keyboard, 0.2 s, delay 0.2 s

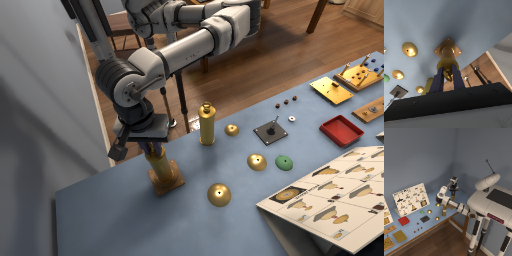R -130 426 247, 0 100 0, -100 0 6, 20. Base. Camera 618, -6 81 59, 100 7 0

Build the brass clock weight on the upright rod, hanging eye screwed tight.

> e24 x9
